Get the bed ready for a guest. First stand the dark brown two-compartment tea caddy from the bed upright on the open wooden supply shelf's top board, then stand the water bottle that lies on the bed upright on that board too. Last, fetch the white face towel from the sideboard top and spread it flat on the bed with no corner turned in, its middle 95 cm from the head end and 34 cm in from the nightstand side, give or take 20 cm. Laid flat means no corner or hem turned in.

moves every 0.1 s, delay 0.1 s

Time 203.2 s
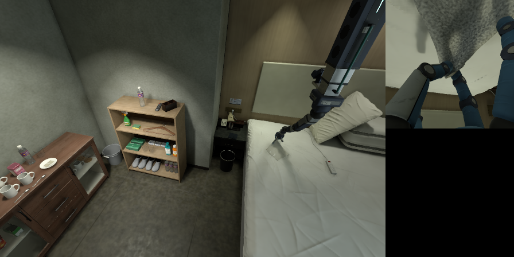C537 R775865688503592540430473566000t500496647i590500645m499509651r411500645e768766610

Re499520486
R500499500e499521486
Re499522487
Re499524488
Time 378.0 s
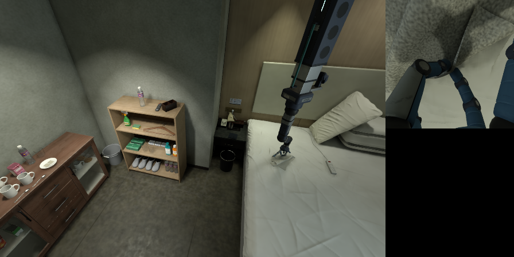C537 R769877625500600501475499597003t500492647i612500632m500510648r390500633e725779589

Rt500506499m500493499
Rt500505499m500493500
Rt500514492i501500499m500481489r497500497
Rt500525484i498500501m500467476r500501500
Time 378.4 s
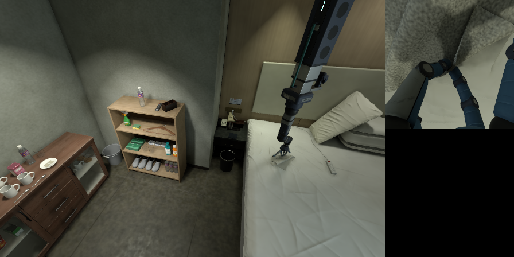C537 R769876626500600501475499597000t500491649i612500632m500508649r390500633e725779589

Rt500533476i495500504m500458463r503500503
Ri494500505r505500504
Ri495500503r505500504
Ri497500502r505500504
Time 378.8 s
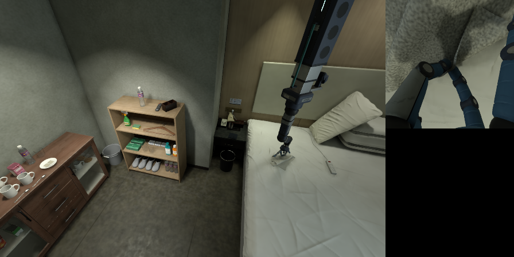C537 R769877626500600501475499597000t500492649i604500638m500507648r395500637e725779589

Ri498500502
Ri494500503r503500502
R500497501500503500500i496500502
R499493503499507500500i499500500
